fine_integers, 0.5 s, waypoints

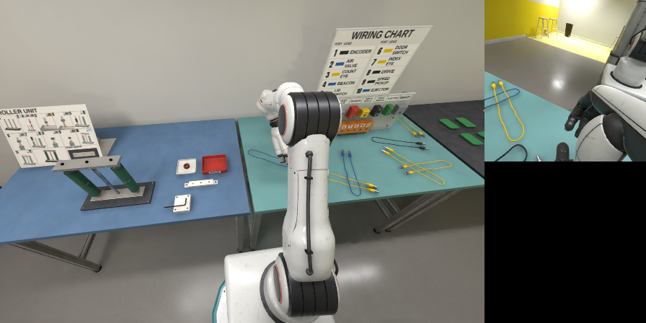R 541 -182 977, 4 -38 -93, -100 -10 -1, 12, tips 25 43 154, 25 91 156, 9 62 105, -14 57 94, -30 56 84. Base. Head -8 49. Camera 20 146 1594, 65 -9 -75, -14 -99 0
54134,-18248,97653,21132,-19180,4215,1211,2458,4288,15437,2453,9103,15608,916,6155,10507,-1378,5746,9397,-3035,5595,8449,0,0,0,-1355,8489

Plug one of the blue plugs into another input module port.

55654,-18912,90001,14444,-23959,2870,1254,2450,4301,15436,2444,9074,15595,830,6164,10485,-1379,5747,9401,-3019,5596,8461,1,6,0,-1330,8487
